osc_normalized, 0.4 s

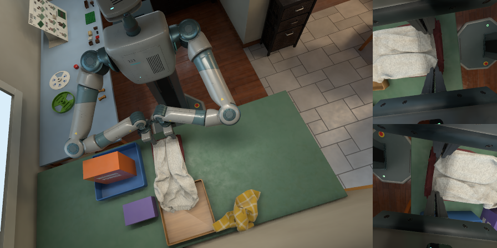R 393 -129 80, 16 -1 -99, 99 0 16, 3. L 393 -4 79, 16 0 -99, -99 1 -16, 4. Base. Camera 849 158 1244, -40 -5 -91, 23 96 -16

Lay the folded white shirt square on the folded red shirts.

[-0.015, 0.006, -0.005, 0.000, -0.011, 0.001, 1.00, -0.017, 0.003, -0.003, -0.004, -0.005, 0.001, 1.00, 0.000, 0.000, 0.000]
